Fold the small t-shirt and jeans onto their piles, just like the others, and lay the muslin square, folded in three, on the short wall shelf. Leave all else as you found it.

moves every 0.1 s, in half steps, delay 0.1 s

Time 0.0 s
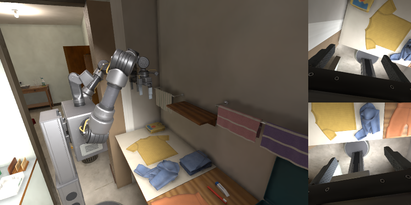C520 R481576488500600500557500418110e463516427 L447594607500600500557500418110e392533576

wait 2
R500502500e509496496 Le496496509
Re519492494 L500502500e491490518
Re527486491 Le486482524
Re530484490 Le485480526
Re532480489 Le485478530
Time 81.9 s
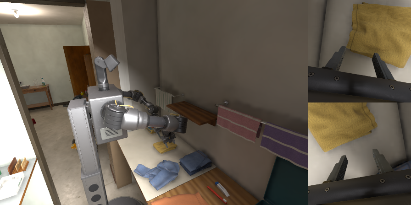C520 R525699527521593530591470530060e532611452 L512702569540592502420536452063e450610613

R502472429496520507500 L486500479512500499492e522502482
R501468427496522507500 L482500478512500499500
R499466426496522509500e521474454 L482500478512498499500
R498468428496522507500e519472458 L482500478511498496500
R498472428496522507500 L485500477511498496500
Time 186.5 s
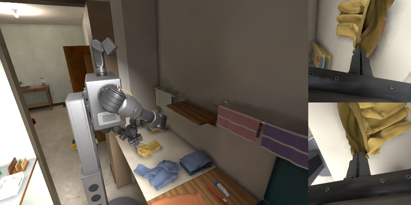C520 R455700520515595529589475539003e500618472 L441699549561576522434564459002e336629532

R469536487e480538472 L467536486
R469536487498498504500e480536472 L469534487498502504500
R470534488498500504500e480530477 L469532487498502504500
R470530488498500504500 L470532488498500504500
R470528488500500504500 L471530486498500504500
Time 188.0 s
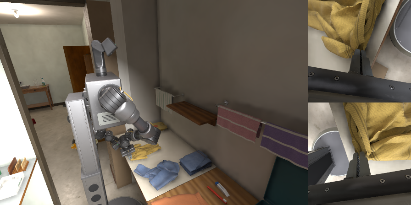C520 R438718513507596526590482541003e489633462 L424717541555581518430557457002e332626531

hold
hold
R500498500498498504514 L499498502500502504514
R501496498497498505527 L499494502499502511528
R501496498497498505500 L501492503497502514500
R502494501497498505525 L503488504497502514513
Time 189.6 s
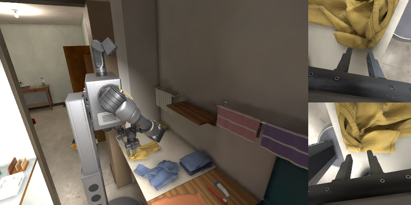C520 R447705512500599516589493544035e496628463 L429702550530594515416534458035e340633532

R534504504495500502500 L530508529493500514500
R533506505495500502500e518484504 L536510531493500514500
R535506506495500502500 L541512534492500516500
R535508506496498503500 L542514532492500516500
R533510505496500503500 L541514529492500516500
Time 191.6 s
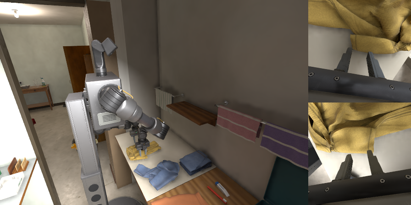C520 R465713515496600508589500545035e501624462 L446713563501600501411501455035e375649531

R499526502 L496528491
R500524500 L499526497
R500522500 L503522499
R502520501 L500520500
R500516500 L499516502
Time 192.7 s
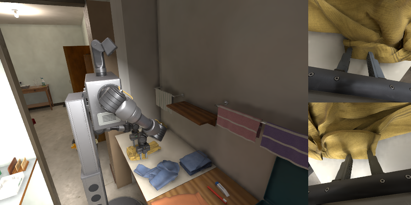C520 R465721516496600507589500545035e498627462 L445721562500600500411500455035e376650530

hold
hold
R498504499500500500497 L499504502500500500497
hold
hold
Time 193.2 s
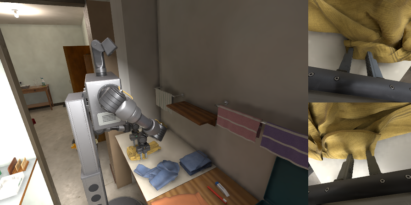C520 R465721516496600508589500545029e498627462 L445721562500600500411500455030e376650530

hold
R500504500499500502494 L500504500502498501493
hold
L499504502500500500500
hold
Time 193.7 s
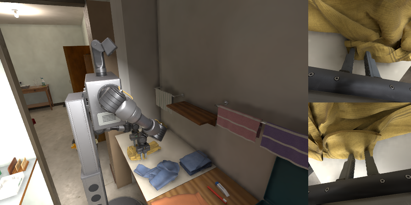C520 R465721516496600507589500546024e498626462 L445721562500600500411500455023e376650531

L500504500
hold
R498504499500500500493 L499504502500500500494
hold
L500504500
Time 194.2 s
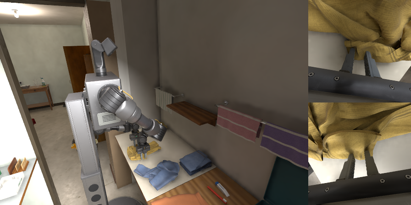C520 R465721516496600508589500546021e498627462 L445721562500600500411500455018e376650530

hold
R501504498499500502493 L500504500502500501492
hold
hold
hold
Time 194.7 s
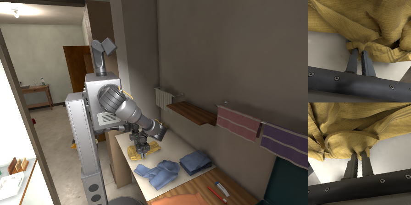C520 R465721516496600508589500546011e498627462 L445721562500600500411500455011e376650531

R501504498500502500497 L500504500500498500497
R501504498500502500497 L500506500500500500497
hold
L498504499500500500500
R501504498497500501497 L498504499500500500497
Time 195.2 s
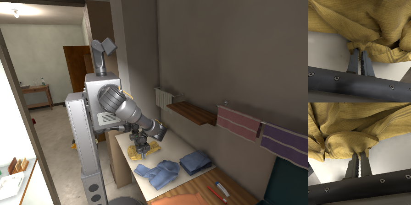C520 R465721516496600508589500545007e498627461 L445721562500600500411500455007e376650531

hold
hold
R500504500500500500500
hold
hold
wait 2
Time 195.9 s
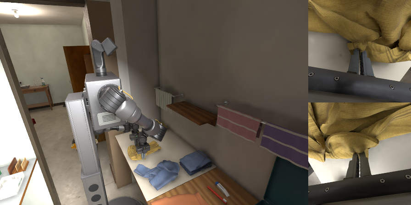C520 R465721516496600508589500545004e498627462 L445721562500600501411501455005e376650531

R503494495498504499500 L496496504500496500500
R504482491498508499500 L494484508500490500500
R509470491499514497500 L493470514501486498500
R510460489499516497500e519488494 L493462519502484496500
R513452488499518497500 L493454523502482496500
R513448488498518495500 L493452523502482496500
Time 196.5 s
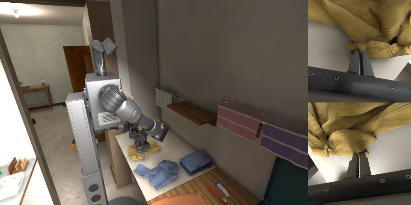C520 R467715514498600507593499537004e502625460 L444715565502600501415502447005e374649528

R513450491498518495500 L493450523502482496500
R513450493500516496500e520478510 L492452525503484495500
R514452494500514496500e527466518 L492450530503486495500
R513454496501512494500e528458525 L496452531501488494500
R518452500502512492500e526452529 L497450537502488492500e515502492
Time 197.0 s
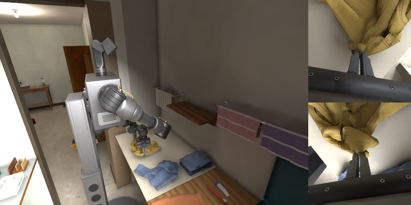C520 R470702512503600507597495524004e507619462 L442703571506600503423507436005e375649525

R521450502504512493500e528448529 L497452541504488493500e519504494
R525448504503512490500e529444532 L497450546504488491500e521504497
R527448504503512490500e525440535 L498450548505488489500
R529448505504510488500e522436536 L502450550504490487500
R530448506504510488500e520434537 L504450551506490487500
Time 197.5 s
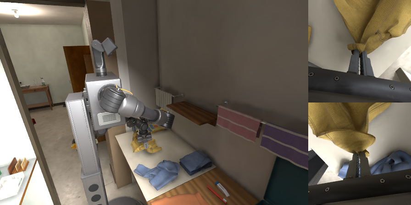C520 R476690512511599510598487513004e514605470 L441690582514599507431514429005e383650522

R532448507504510487500e517430538 L506448550504490488500
R535450506504510487500e513428538 L505446552506490487500
R534448508504508487500e508424538 L508446551504492487500
R534448508504508487500e505422538 L510448547506492487490
R532450507504508487500e499424538 L513452542506492487500
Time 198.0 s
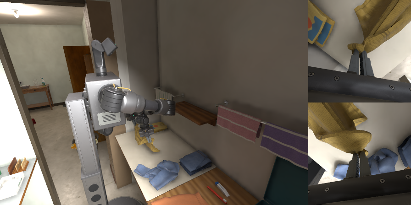C520 R483677515523596514597477505004e517587479 L443677594525596511438524425005e394651526

R532454507504508487500e495424538 L513454538508494488500
R534452508504506484500e493422537 L516452535507494486500
R537454507504504484500e488424534 L519452534509494487500
R540452509504504482500e483422534 L525450535510494485500
R543452508506506483500e483422530 L529450537510494485500
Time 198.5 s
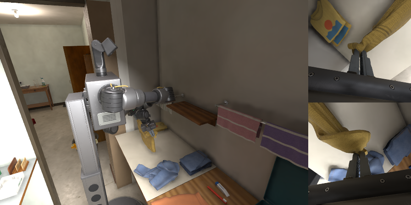C520 R491665518534592518594466499004e514568487 L448666601535592516445534424004e403652532

R545450509507506481500e480424530 L532448538509494482500
R546450512507506481500e483440521 L532448538511494483500
R545450513507504481500e487454512 L531450536511494483500e538496526
R547452514509504482500e493462505 L532450534511494483500e539500529
R543456512508504484500 L531454531508494484500e538504530
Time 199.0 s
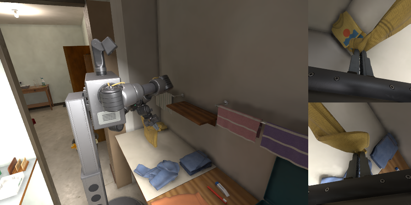C520 R500653522547585525588453492004e511554491 L456653609548584523454547424004e414651538

R543456512508504484500 L530452533508494484500
R538462510505504485500e483466512 L525458530509496487500
R532466507505504485500e477460515 L522464527509496487500
R525472504504504488500 L517472524507494490500
R521478502503504490500 L513478520506494492500
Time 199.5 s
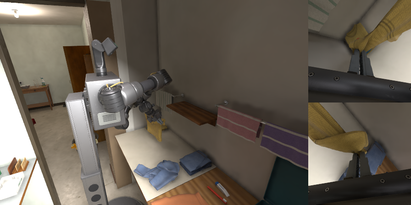C520 R508643526557577530582445487004e508546493 L464643614559576527462555426004e423649542

hold
L502494510
hold
R505500494 L496500509
L494500508
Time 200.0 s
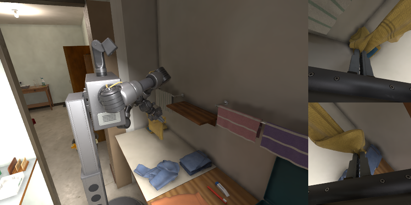C520 R510641527559575531581443485004e508545493 L466641616560574529464557426004e424649543

hold
hold
hold
hold
hold
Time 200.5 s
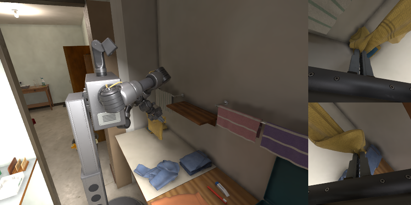C520 R510641527559575531581443485004e508545493 L465641616560574529464557426004e424649543

hold
hold
hold
hold
R514512498 L507512513503496504500
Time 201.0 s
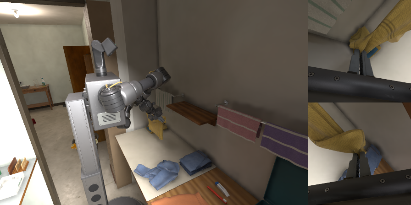C520 R510641527559575531581443485004e508545493 L465641616560574529464557426004e424649543

R523524507499502497500 L518524518501496507500
R535538515500502496500 L531536522497498510500
R544546520501502494500e521558490 L536542527496498513500
R547552521499502493500e529572483 L541548529497498514500
R547554523501502494500e528576476 L541550529497496514500
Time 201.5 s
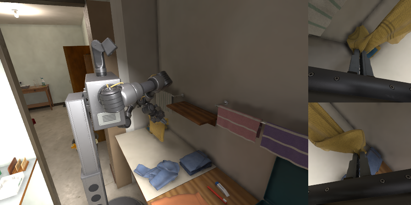C520 R517649533561572532579441484004e512555490 L473650620554580525460551424004e425648546

R545548522501502494500e521572475 L542546528497496514500
R547542519501502494500e523566471 L538542528496498513500
R544534515501502494500e521558470 L534534526496498512500
R540530513501500494500e520554470 L533526523497498510500
R541524512502500492500e519546471 L533522523499498511500
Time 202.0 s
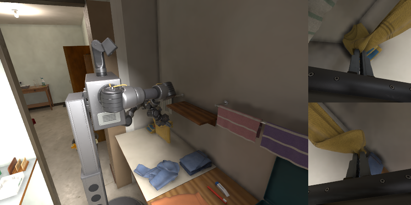C520 R527659539564569533576438483004e517569484 L483659625546586522456543421004e427647553

R539520511502502492500e515544474 L533520523499498511500
R538518508502502492500e512540475 L531518522497498510500
R534520508501502494500e509538478 L526516520498498508500
R530520504e508532479 L519516516498498508500
R521522502e504530484 L512518513500498509500
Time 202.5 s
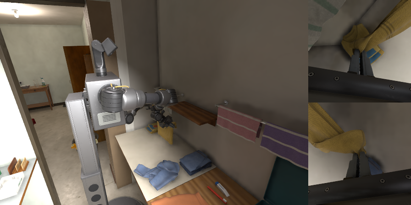C520 R534663542567565535573435481004e520578479 L491663629540590519453538420004e430645560

R511522496e503528486 L503522508499498506500
R504524493498502499500e502528487 L496524504500498504500
R499524488498504504500e503528486 L490524502500496504500
R496526487497504505500e501530485 L488524501499496506500
R493526487496504507500 L487524500497494505500
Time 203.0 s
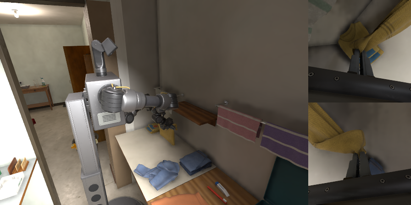C520 R534668542566567534575437481004e520584476 L491669629536592517453534419004e429645561

R492526489496506507500 L484524501497494505500
R488528487497506510500 L477526497497492505500
R483528485496508512500 L471524495496492507500
R475528479497508514500 L465526489496490507500
R466528474496510516500 L458526486496490509500
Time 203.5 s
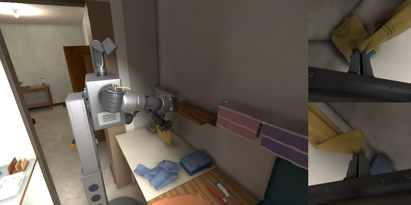C520 R529674541560573531580444478004e519588474 L486674627532594515456528415004e426646560

R461528471496510518500e497522492 L452528485494488508500
R456528471495510520500e494524495 L447526485494488508500
R455526473495510520500e494522495 L447526485494488508500
R453524472495512520500 L445524484496488509500
R454524471496510518500 L447522485496488509500
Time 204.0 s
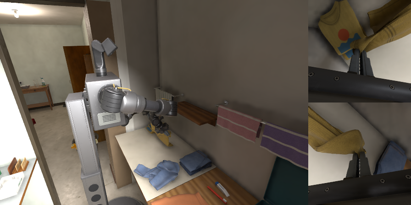C520 R518680536549583526586457473004e518594473 L475680622525596511462521410004e417649557

R454522471494510517500e493514501 L445522484495490511500
R455522469493510519500e492510503 L448520483495490511500
R454520471491510518500e492512503 L448520483496490509500
R453520470491510518500e493518496 L445520484497490510500
R453520468491508518500 L446520482497490510500
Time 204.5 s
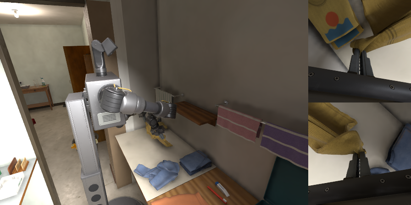C520 R506684530537591520590470468004e517597473 L463685616518598508467513406004e407651555

R453518468491508518500 L445516484496490512500
R454518471491508518500 L444516483496492509500
R454516471491508518500e491508504 L445514484496492509500
R453516472489510517500e495498511 L446514482497490510500e450500497
R452514471490510515500e493498510 L442512482497490510500e445500499
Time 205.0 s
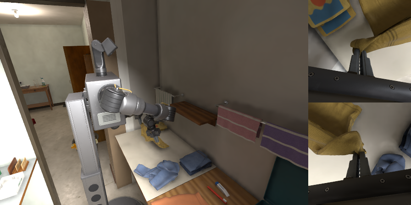C520 R494688524524596514592482464004e515599473 L451688611511599504473507404004e397652553

R450514471490510515500e493500510 L438512480498490508500
R447512467489510517500e492498512 L436512479498490508500
R447510467489510517500e494500508 L439510479498488508500
R445510468489510517500 L438508480498488508500
R446512469489510517500 L440508481498488508500
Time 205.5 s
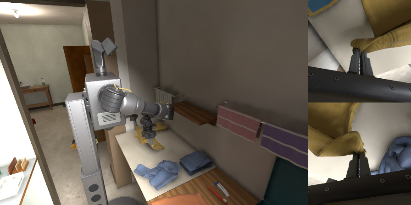C520 R481690519511599506590493457004e513600475 L437691605506600501481503402004e386652549

R450512471490510515500 L444510483500490509500
R455512473491508513500e492508503 L450508484500490509500
R462510477492506512500e495498506 L459506488499492506500
R476506481494504508500e498492508 L468504493500494504500
R487504485 L481502497
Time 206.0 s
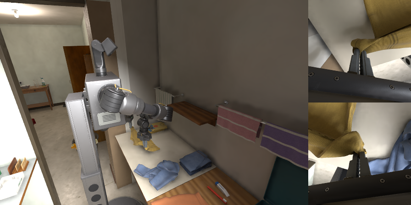C520 R470692514500600501588500452004e511602475 L427692601502600499487499401004e378650545

R496502489495502502500 L488502501
hold
hold
hold
hold
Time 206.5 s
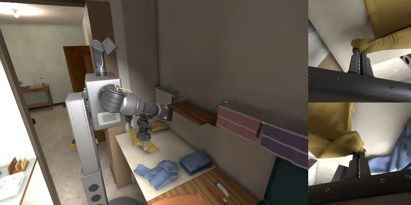C520 R469692514499600500587501451004e511601476 L426692600501600499487499401004e377650545

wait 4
R502512492499500497500 L494512504
R500522491501500494500 L492522503
R496532489502500492500 L490536502501496503500
R496538491500500491500 L489542499
R494542490501500489500 L489550499504496502500
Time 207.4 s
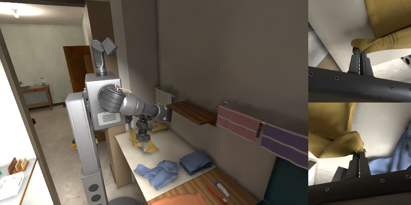C520 R468696514502600502587499451004e509605475 L425697600501600499488499401004e380651541

R494544490502500487500 L489552499504496502500
R495540493504500487500e476536495 L491550500504494502500
R497538496504500487500e473542487 L493546501
R504534500505500485500e473546482 L496544504504496502500
R512530504507500481500e471544481 L501542507504496502500
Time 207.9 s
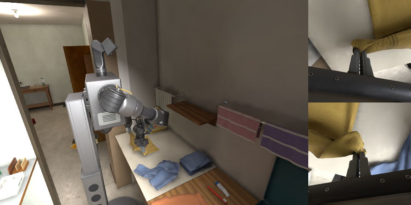C520 R467705514512599506587493451004e503613474 L424709599501600499490499400004e388652534

R517530506509500478500e471544481 L505540507504494502500
R518528509510500476500e470540483 L506536510
R519524507508500479500e476532486 L506530510501496503500
R515516505506500483514e482524487 L504522509501496503514
R509510500503500490504e488518487 L503512508504496502504
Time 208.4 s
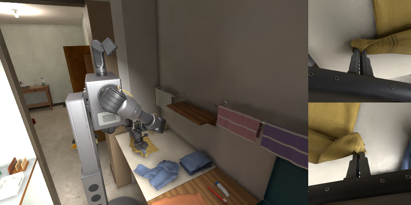C520 R470711517527595514585483450004e497621470 L426717600501600499493499400004e396652533

R504504496500500496513e494516486 L499504506504498502513
R503504495e496516485 L496500504
R503502495500500500515e497514483 L496500504500500500522
R503502495 L496502504500500500500
R503502495500500500509 L498502504500500500511
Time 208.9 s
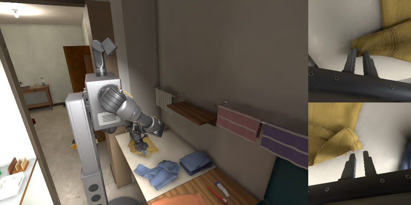C520 R471712516530594515585481450028e497624467 L426718601500600500495500400028e396652533

R502502496 L499500502
R500498496 L499496502
R500488496499498502500 L502488501
R502476496496494504504 L504476500500498500503
R505460498492488507500 L512456499500494500500
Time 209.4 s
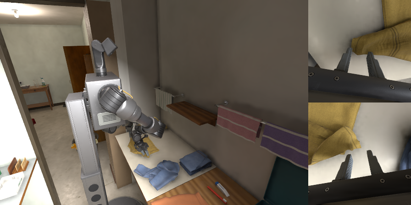C520 R472710515528595515586482452038e498624466 L426716602500600500495500400038e394652535

R505448498490484511500e525470512 L516442499500492500500
R507440499489482513500e537450525 L521432499500492500500
R507438499487484512500e543432535 L519430498500492500500
R507446499487486512500e538430537 L516440495498492499500
R505458498491488509505e530438529 L511454496498494499505
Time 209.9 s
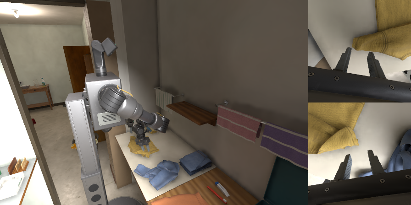C520 R473698515519598510592486464038e506612472 L430702601500600501501501400038e382651545

R502476496495492506500e518462518 L506474496
hold
L501498498500500500497
R500500500500500500497
hold
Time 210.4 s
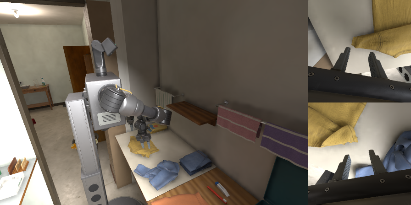C520 R473693514515599508594488469043e509607474 L431697601500600500503500400042e380651548

hold
hold
hold
R503502504498496499500 L502500492
R506502505498488499505e502486510 L506502483500498500504
R509504509497482501500e506482510 L509502473
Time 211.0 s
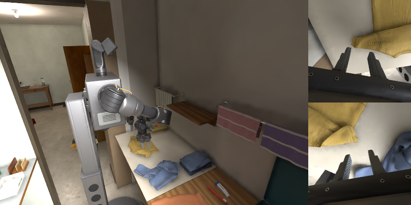C520 R474694515515599507595487472040e508606475 L431697599500600500504500400041e379651547

R513504511496478500510 L511502470500498500506
R514504512496476500500 L512504462500498500500
R515504514496472500505 L514504458500498500504
R517506515496470500500 L515504452498498499500e485496495
R518508518494466499506 L516504450498498499505
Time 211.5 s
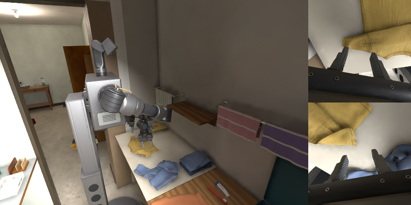C520 R477695518514599507599487494055e510603476 L435698590500600500505500400051e376650546

R521508517494464499500 L517506448500496500500
R520508519494464499506 L518506446500496500504
R522508518494462499500 L519502445
R524508519494460499506 L521500441498496499505
R526508520494460499500 L519502440
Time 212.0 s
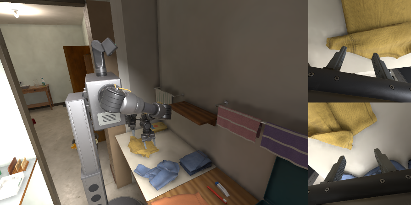C520 R483697523512599505596487526073e510600479 L439699577500600500508500400065e372649546

R523508521494462499506e496498504 L520504438500496500505
R521508521494460499500e494502504 L520506438
R520508519493462501506e494504504 L521506441498496499504
R521506520494462499500e494498508 L521506444498496499500
R522506518494464499505e492500507 L521504445498496499504
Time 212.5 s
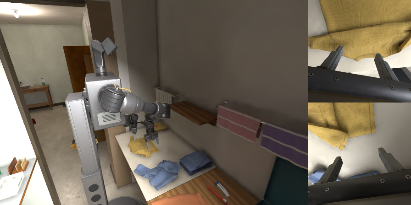C520 R488699528511599503582489556085e508599481 L444701562500600500512500401074e371648549

R521508517496464500500e493502505 L519502449
R519508516496466500504e491508504 L518502451498498499503
R517508515496468500500e489506508 L516502454500498500500
R515506514496472498504e487500512 L514502458500496500500
R513506513496476498500e488502510 L512502462
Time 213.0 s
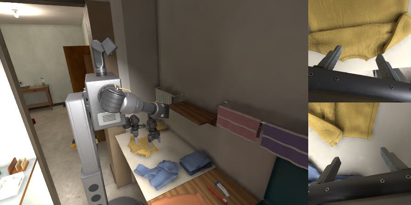C520 R493701532511599502563492577098e506600482 L448702551500600500514500401081e373649553

R513504511496480498500e489508504 L512502468498498499504
R510504507496484500500 L506502474
R508502506498486499500 L506500479
R504502504
R504500502500496500504 L502500496
